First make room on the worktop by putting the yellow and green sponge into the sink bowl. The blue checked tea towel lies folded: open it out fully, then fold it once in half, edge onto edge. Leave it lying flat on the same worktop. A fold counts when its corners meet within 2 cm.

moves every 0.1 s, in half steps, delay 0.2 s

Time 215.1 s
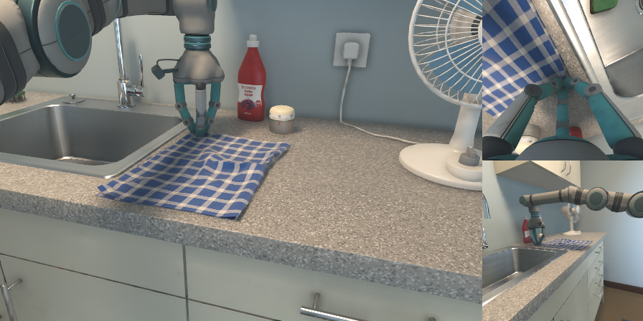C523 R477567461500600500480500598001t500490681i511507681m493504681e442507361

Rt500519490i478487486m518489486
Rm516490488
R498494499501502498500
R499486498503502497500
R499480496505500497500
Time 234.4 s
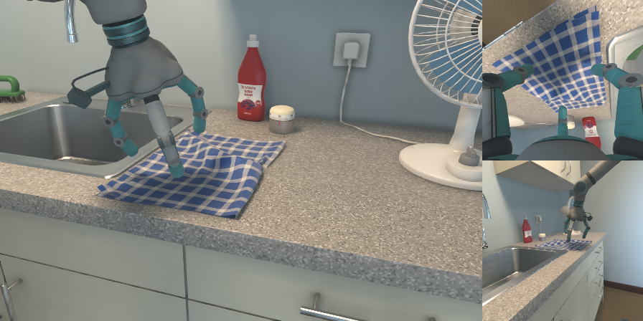C523 R474555397518596522467485593122t500429679i561535679m439536679e430440289

R543502524489502518500
R543504524489500520500
R543508524490500520500
R543508524490502520500
R543508524489502518500
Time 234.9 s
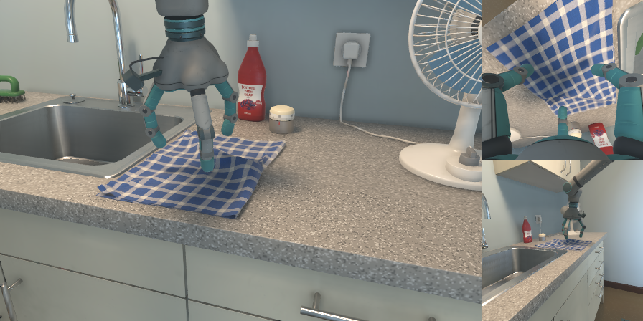C523 R486556403501599513470488595123t500429679i561535679m439536679e438445306

R542508521491500518500
R536510520492500516500
R529506516493500513500
R516504508
hold
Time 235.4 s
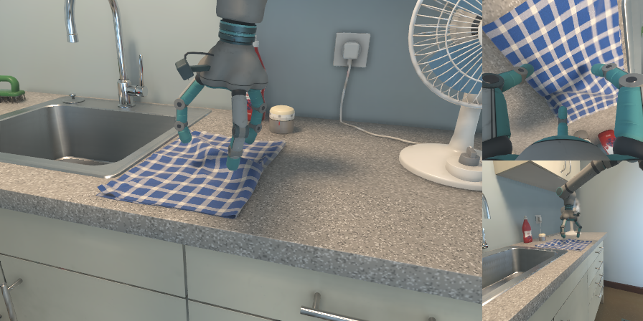C523 R495558408485599504472492596123t500429679i561535679m439536679e449455321

R500500500
hold
R500502500
R500512500
R500522500
R500528500
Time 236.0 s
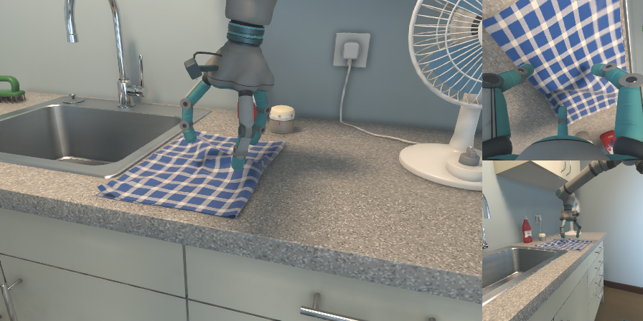C523 R496559409485599504473492596123t500429679i561535679m439536679e450456322

R500528500
R500524500
R500520500t500498500i502501500m498501500
R499512502500502500500
Rt500497500i503502500m497501500
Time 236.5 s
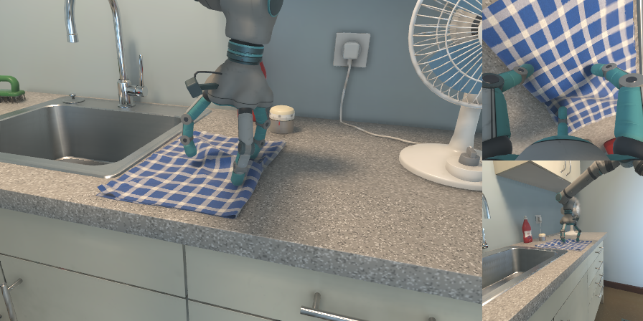C523 R496567409485599504473492596123t500428679i562535679m438536679e450458324

R499502502499502502500m496502500
R499502502499502502500t500497500i503502500m494503500
R499502502500502500500m494503500
R499502502t500496500i503502500m493503500
R499502502498502501500
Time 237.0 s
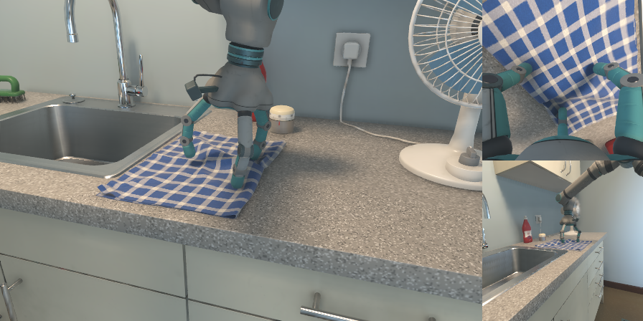C523 R496567410485599505474492596132t500425679i566538679m435538679e450458324

R499502504t500495499i503502499m494503499
R499502504499502502500m494503499
R499502502t500497500i503502500m494503500
R501500502500502500500m495502500
hold
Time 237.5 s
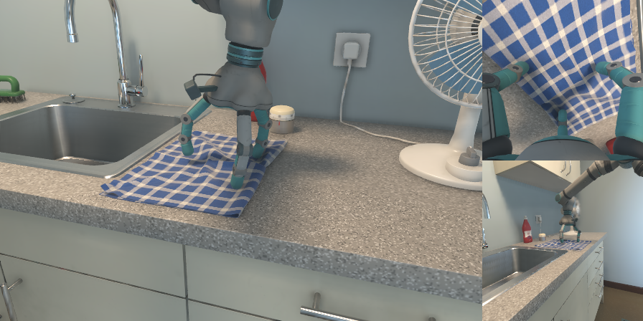C523 R496567411485599505476492597143t500419678i569540679m428542678e451458325

Rm499500500
hold
Rm501500500
Rm501499500
R500500500t500503500i497498500m504498501
R500488500t500507500i492495500m509495501
R499474502t500510500i487493500m513493501
R499462504t500497500i503502500m499501500
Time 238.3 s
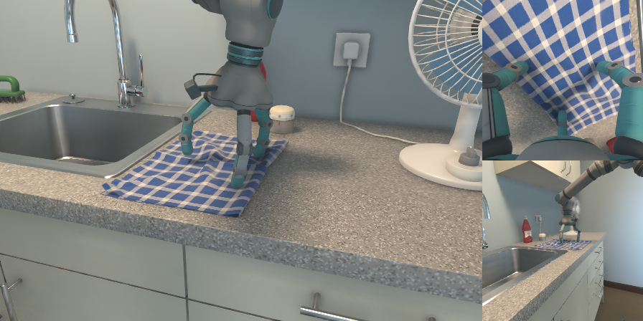C523 R496566411485599504477492597139t500421679i568539679m430540679e450458325

R496458509500502500500t500494500i500500499m499501500
R489464524501508498500t500497500i506503500m496502499
R484476543502516494500t500505500i498499500m503499499
R476490560504522491500t500507500m503498500
R470498575505526489500t500507500i496498500m504498500
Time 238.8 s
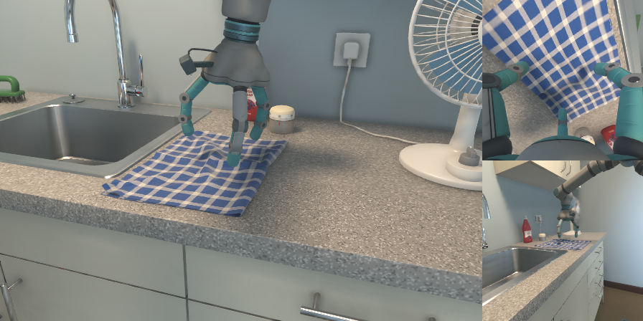C523 R494557416487599506483492598135t500422679i566538679m433539679e448457325

R468502583505528489500t500503500i496498500m504497500
R467500584507528489500t500507500i492495500m509495500
R468498583507528489500t500508500i496497500m509495500
R468500583507530489500t500508500i492495500m508495500
R467500584507530487500t500509500i496498500
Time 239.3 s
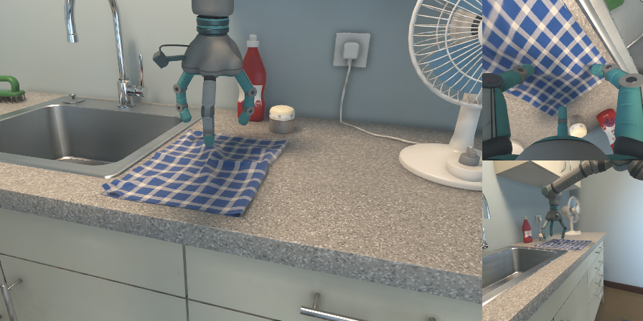C523 R486556439500599512509488599115t500433679i558534679m442533679e443464335

R468500583507528487500t500509500i491495500m504497500
R470500573506524491500t500505500i496497500m504498500
R476500560506520493500t500505500i496497500m505498500
R484500545504514493500t500504500i495497500m505498500
R490502530503508495500m504497500
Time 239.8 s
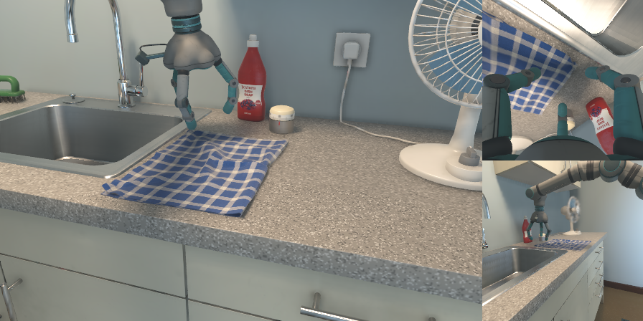C523 R478556460513598515532482593096t500443679i551529679m449529679e437477347

R494500513502504499500t500504499i495498499m505497499
R499498504t500510498i488494497m512493497
Rt500499500i499500500m501500500
Rt500497501
Rt500495501
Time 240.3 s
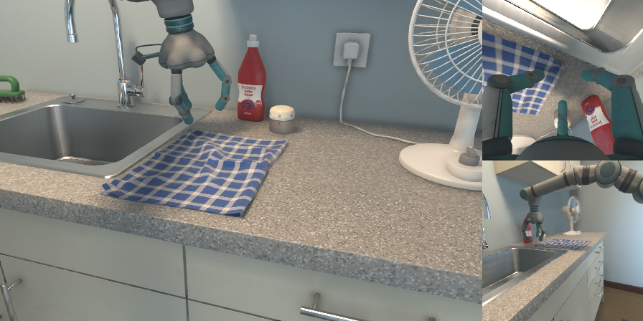C523 R476557464516598515535480591075t500452678i541524678m459524677e436481350

R498498491501498498500t500491500i509505500m491505500
R492494475499494498500t500480500i518510500m482510500
R485490457499490498500t500476500i522512500m478512500
R480490435499486498500
R473486421499484498500t500492500
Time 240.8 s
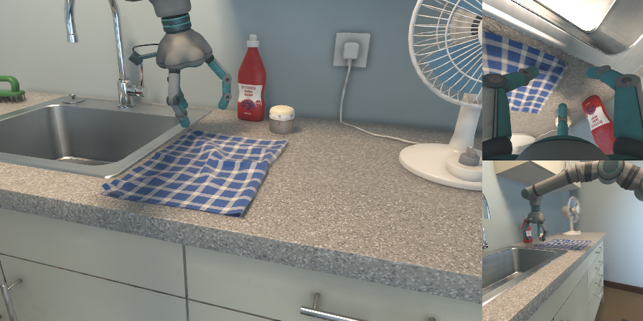C523 R475556459517597516531480593120t500429679i560535679m440535679e435474345

R470486411497482497500
R469488405495480495500
R470488403495478495500
R466490402495480497500
R466496400495484497500
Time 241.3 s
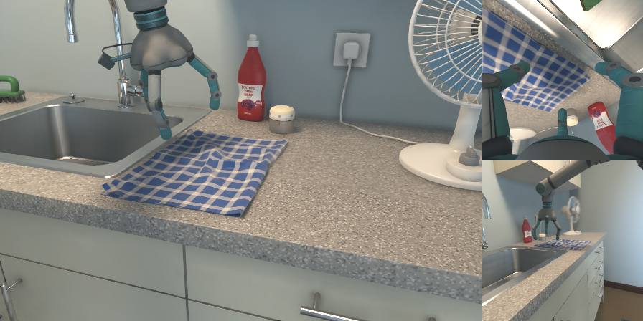C523 R467552434518597517512480597137t500422679i568539679m432539679e430453322

R466498400497486495500
R464502401497484497500
R464502401497484497500
R465504404497486497500
R468504411497486497500
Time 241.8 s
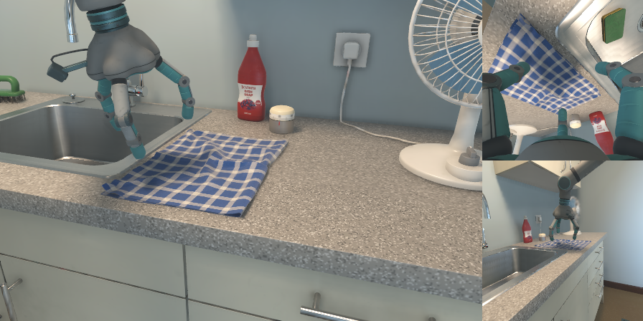C523 R457552406519596519495482598137t500422679i568539679m432539679e427442295

R473504422495488497500
R479500441497492497500
R484500459498494499500
R490502475498496499500
R497500489
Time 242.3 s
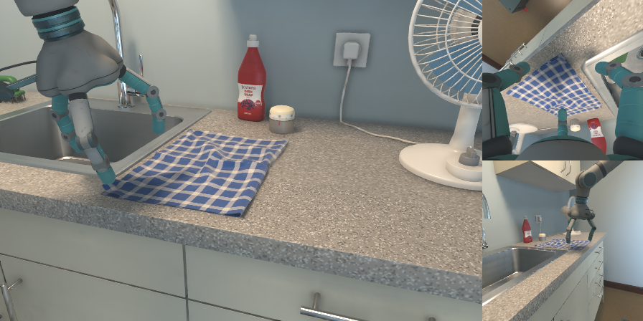C523 R450553387520596520485483597137t500422679i568539679m432539679e427440276

hold
hold
R500500500
R498494499t500492500i507504500m493504500
R497478497497498503500t500479500i518510500m483510500
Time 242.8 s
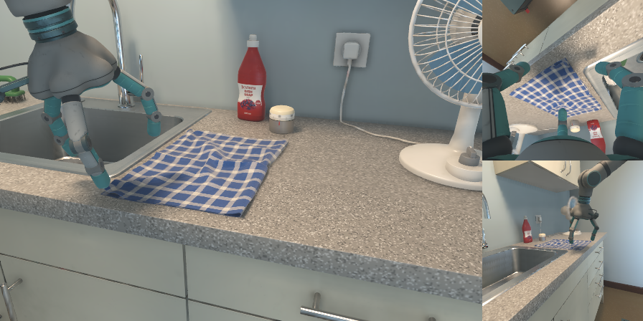C523 R450553385520596519484484597137t500422679i568539679m432539679e427440275

R495458495495496505500t500475500i522513500m478513500
R494440492492496506500t500482499
R492426490492496508500t500493500
R491414487490494508500t500498500
R491412487490494508500
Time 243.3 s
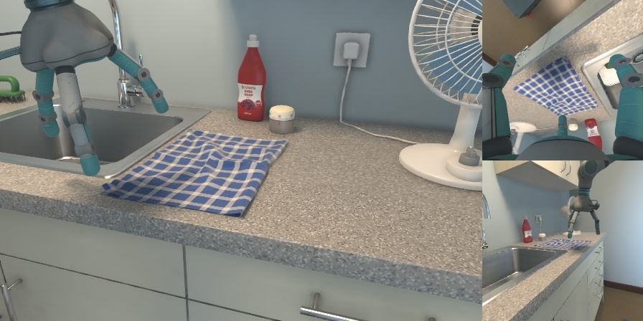C523 R448540383515598515482488598185t500394679i592553679m408553679e427439270

R492422490490494508500
R494438490490496508500t500501500
R496456493492498506500
R497472497495498503500
R498486499
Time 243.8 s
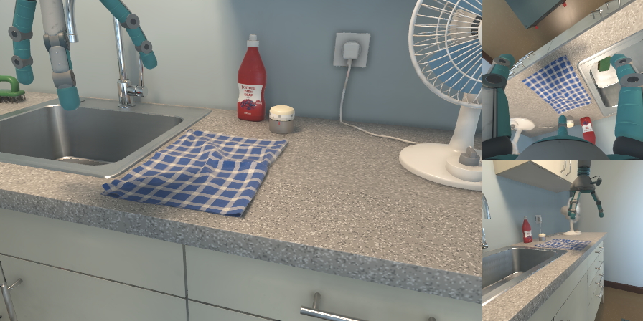C523 R446521380508599508478494597185t500394679i592553679m408553679e427439268

hold
hold
hold
hold
hold
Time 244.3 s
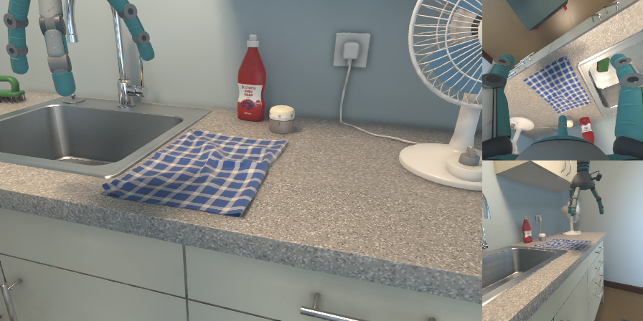C523 R445519380507599507477495597185t500395679i592553679m408553679e427439269

hold
hold
hold
hold
hold
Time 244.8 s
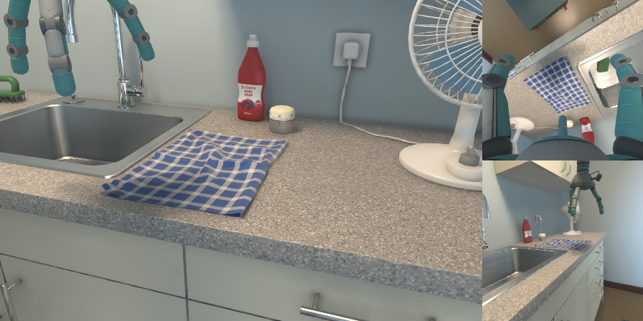C523 R445519380507599507477495597185t500395679i592553679m408553679e427439269

done
